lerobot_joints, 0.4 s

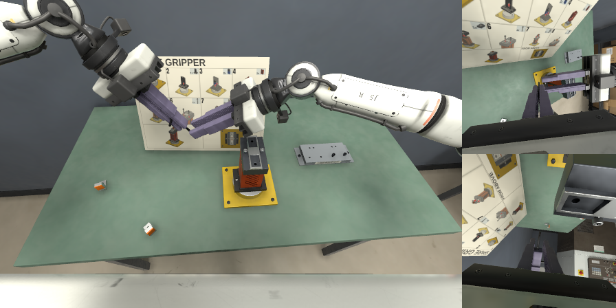R joints 74 33 -84 95 -63 39 -49, 472 86 1007, 0 86 -51, -100 0 0, 22. L joints 93 51 -89 101 -67 70 -133, 471 123 1026, 0 -51 -86, 0 -86 51, 4. Torso joints 398. Base. Head 0 54. Camera 143 0 1357, 58 0 -81, 0 -100 0
{"right_j1.pos": 74.3, "right_j2.pos": 32.7, "right_j3.pos": -84.2, "right_j4.pos": 94.8, "right_j5.pos": -63.1, "right_j6.pos": 39.2, "right_j7.pos": -48.8, "right_grip.pos": 17, "left_j1.pos": 93.0, "left_j2.pos": 50.8, "left_j3.pos": -89.0, "left_j4.pos": 100.6, "left_j5.pos": -67.4, "left_j6.pos": 69.8, "left_j7.pos": -133.2, "left_grip.pos": 3, "t1.pos": 398.1, "forward.pos": 0.0, "left.pos": 0.0, "turn_left.pos": 0.0, "pan.pos": 0.1, "tilt.pos": 54.4}

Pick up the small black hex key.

{"right_j1.pos": 74.8, "right_j2.pos": 36.7, "right_j3.pos": -82.3, "right_j4.pos": 96.9, "right_j5.pos": -61.1, "right_j6.pos": 42.0, "right_j7.pos": -49.8, "right_grip.pos": 17, "left_j1.pos": 93.0, "left_j2.pos": 50.9, "left_j3.pos": -89.0, "left_j4.pos": 100.7, "left_j5.pos": -67.4, "left_j6.pos": 69.8, "left_j7.pos": -133.2, "left_grip.pos": 0, "t1.pos": 398.1, "forward.pos": 0.1, "left.pos": 0.1, "turn_left.pos": 0.0, "pan.pos": 0.1, "tilt.pos": 54.3}
